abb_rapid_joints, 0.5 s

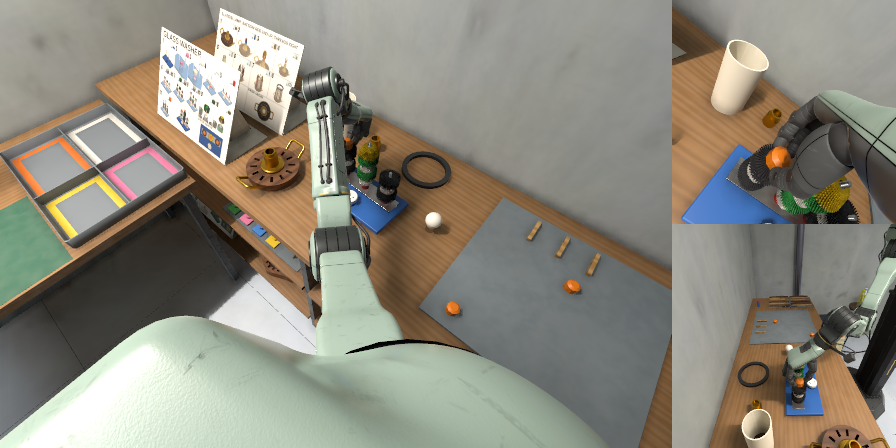R joints -47 46 73 -25 -92 39, 628 492 158, -1 1 -100, 100 3 -1, 23, tips 18 35 148, 31 78 150, 8 76 148, -13 50 70. Torso joints 658. Base. Camera 82 48 767, 42 38 -82, 67 -74 0
MoveAbsJ [-47.4,45.7,73.3,-24.8,-91.6,39.0], vmax, fine, tool0;
g_MoveTo 23.0;
Set_thumb [18.1,34.9,148.1];
Set_index [30.7,78.1,149.7];
Set_middle [7.8,76.1,148.4];
Set_ring [-13.4,49.5,70.4];
Set_torso [658.4];
Set_base [0.0,0.0,0.0];

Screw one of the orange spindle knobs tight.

MoveAbsJ [-50.7,53.1,58.5,-35.8,-98.8,65.2], vmax, fine, tool0;
g_MoveTo 24.3;
Set_thumb [18.2,34.0,148.2];
Set_index [30.5,78.8,149.6];
Set_middle [7.8,77.3,148.5];
Set_ring [-13.4,49.2,70.4];
